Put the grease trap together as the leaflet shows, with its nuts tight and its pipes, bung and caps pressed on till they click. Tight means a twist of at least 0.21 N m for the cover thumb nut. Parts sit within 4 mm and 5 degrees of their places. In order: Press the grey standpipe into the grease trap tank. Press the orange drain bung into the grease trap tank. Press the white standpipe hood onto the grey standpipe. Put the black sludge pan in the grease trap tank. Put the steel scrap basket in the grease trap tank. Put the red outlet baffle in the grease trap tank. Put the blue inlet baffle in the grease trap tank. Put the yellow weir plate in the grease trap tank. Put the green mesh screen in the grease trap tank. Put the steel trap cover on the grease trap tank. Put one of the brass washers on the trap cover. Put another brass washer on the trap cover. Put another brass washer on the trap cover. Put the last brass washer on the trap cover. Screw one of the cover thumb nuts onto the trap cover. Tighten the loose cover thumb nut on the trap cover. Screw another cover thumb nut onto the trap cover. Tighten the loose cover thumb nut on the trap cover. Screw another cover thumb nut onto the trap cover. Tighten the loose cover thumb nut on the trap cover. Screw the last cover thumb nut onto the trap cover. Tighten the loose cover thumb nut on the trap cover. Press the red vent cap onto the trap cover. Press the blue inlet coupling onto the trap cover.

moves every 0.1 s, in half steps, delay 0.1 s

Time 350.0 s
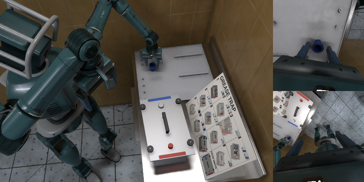C556 R465649348500600501441501419110e412628308 L509771479500600500401500514058e458666505

L503526510
L500516500
L500508500
hold
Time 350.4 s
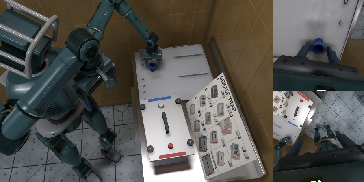C556 R465649348500600501441501419110e412628308 L509777483500600500401500514058e461668505

hold
L500500500502500499460
L500500500502500499460
L499500498500500500460
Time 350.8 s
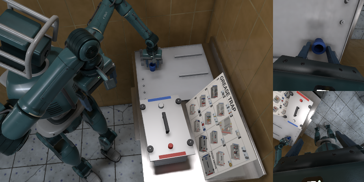C556 R465649348500600501441501419110e412628308 L509778483500600501401500514049e461668505

L500500500500500500460
L500500500500500500490
L500500500500500500490
L500498500500500500490
L500486500e485500506
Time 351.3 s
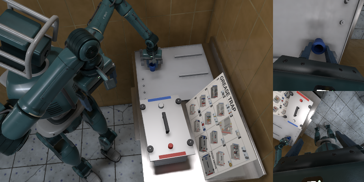C556 R465649348500600501441501419110e412628308 L509778483500600500401500514043e461668505

L500466500
L499440494
L501420484
L503424453498500501500
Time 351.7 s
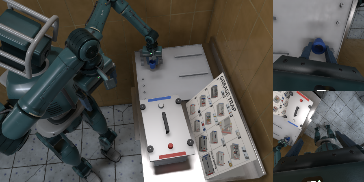C556 R465649348500600501441501419110e412628308 L509768482501600501401501514043e456666506

L505440423
L508456406
L509464399
L509466396e547532491
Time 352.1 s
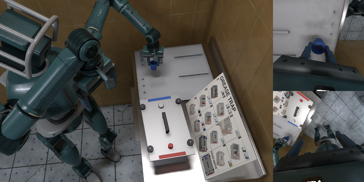C556 R465649348500600501441501419110e412628308 L510755465500600500401500514043e456664506

L509468394
L509468396
L509468396
L508466397
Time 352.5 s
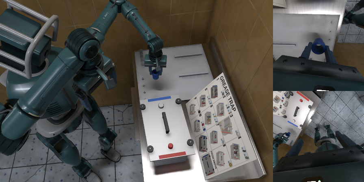C556 R465649348500600501441501419110e412628308 L512748442501600500401501514043e468671502

L507466395
L509466396
L510468398
L509470396
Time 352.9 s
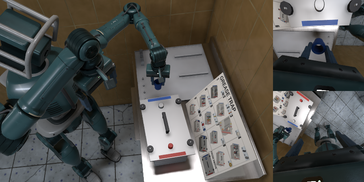C556 R465649348500600501441501419110e412628308 L514740419500600500401500514043e485682492

L508474397501500502500
L507482409e558524416
L507492427
L505504453
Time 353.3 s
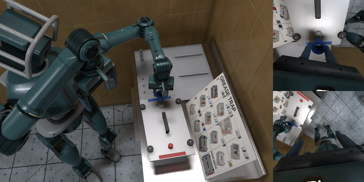C556 R466649348500600501441501419110e412628308 L516735398500600501401500514043e500690474

L501514479
L500512496
L500508500
hold
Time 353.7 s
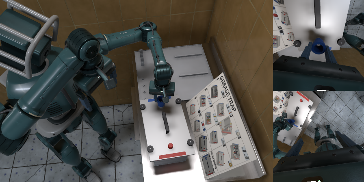C556 R465649348500600501441501419110e412628308 L516737394500600500401500514043e503692468

hold
hold
L499508503
L500514504502500499500
L500518504
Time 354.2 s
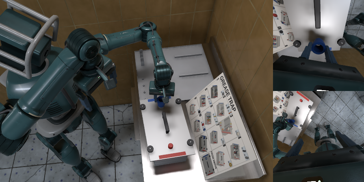C556 R465649348500600501441501419110e412628308 L516738394500600500401500514043e503692468

L499520503
L500520500
L500520500
L500520500
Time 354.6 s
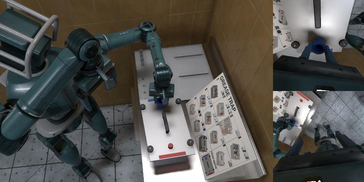C556 R465649348500600501441501419110e412628308 L516742394500600501401500514043e503693468

L500522500500500500500
L500522500
hold
hold
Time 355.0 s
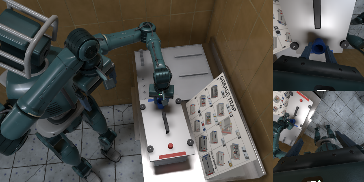C556 R465649348500600501441501419110e412628308 L516743394501600501401501514043e502694469

hold
L501508502
L501502502500500500514
L500500500500500500513
L500500500
hold
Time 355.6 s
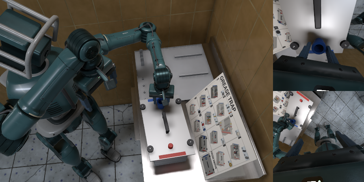C556 R466649348500600501441501419110e412628308 L516744395501600501401501514055e502694469

L500496500
L500486500
L500470500500500500524
L494444501
